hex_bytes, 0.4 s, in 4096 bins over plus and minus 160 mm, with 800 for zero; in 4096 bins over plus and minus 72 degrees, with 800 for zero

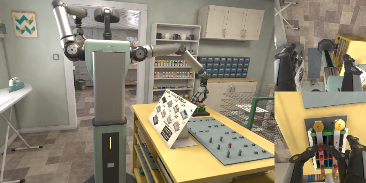R 607 475 1452, -1 100 2, -98 0 -22, 8, tips 0 -14 144, 23 78 145, 0 12 146, -23 80 144. L -541 -3 1590, 0 100 0, 97 0 23, 126, tips 0 76 145, 23 -74 147, 0 -74 147, -23 -74 147. Base. Camera 1432, 1 26 96, 100 -3 0

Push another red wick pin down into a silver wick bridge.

81680689D80A7E47F8FFF800800800800800800800800800800800800800800800800800800000800800800800800800800800800800800800800800800
